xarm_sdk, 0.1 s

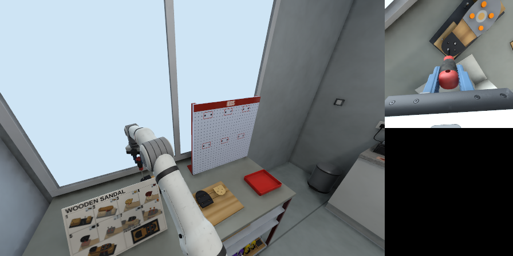R 747 146 288, 0 0 -100, -48 -88 0, 31. Base. Camera 8 112 843, 82 -38 -43, -42 -91 0
arm.set_servo_cartesian([746.6, 145.8, 288.2, 179.8, 0.0, -28.5])
arm.set_gripper_position(239)
base.move(0.0, 0.0, 0.0)

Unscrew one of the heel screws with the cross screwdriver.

arm.set_servo_cartesian([745.9, 146.2, 288.9, 180.2, 0.2, -60.5])
arm.set_gripper_position(166)
